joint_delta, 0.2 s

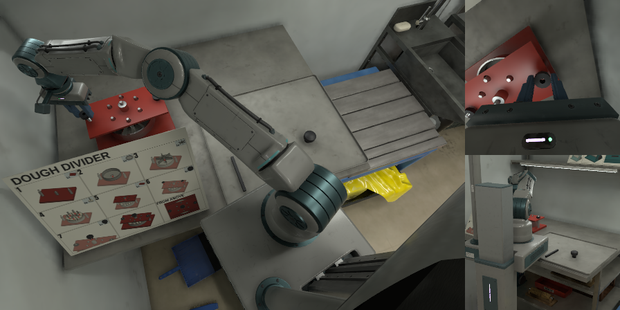R joints -16 70 48 46 -46 78 -99, 650 378 133, 0 0 -100, 53 85 0, 31. Torso joints 608. Base. Camera 18 224 809, 36 -24 -90, -51 -86 2

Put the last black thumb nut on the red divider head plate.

R504504511503488500505469 B500500500
